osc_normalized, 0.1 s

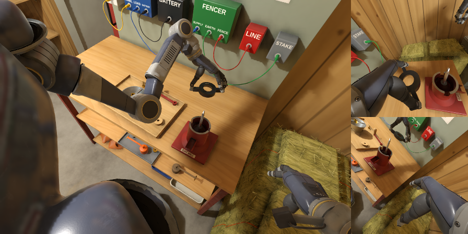R 411 -331 263, 0 0 -100, 77 64 0, 96, tips 15 -12 123, 21 106 124, 4 106 125, -13 107 122, -28 104 102. L 558 74 233, -20 -29 -94, -74 67 -5, 96, tips 15 11 122, 23 -113 121, 3 -117 122, -15 -131 109, -31 -108 100. Base. Camera 128 -234 732, 39 44 -81, 79 -62 5

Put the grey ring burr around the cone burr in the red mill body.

[0.000, 0.000, 0.000, 0.000, 0.000, 0.000, -1.00, 0.000, 0.000, 0.000, 0.000, 0.000, 0.000, 0.000, 0.000, 0.000, 0.000, 0.000, 0.000, 0.000, 0.000, 0.000, -0.068, -0.056, 0.068, 0.004, -0.003, -0.106, -1.00, 0.000, 0.000, 0.000, 0.000, 0.000, 0.000, 0.000, 0.000, 0.000, 0.000, 0.000, 0.000, 0.000, 0.000, 0.000, 0.000, 0.000, 0.000]
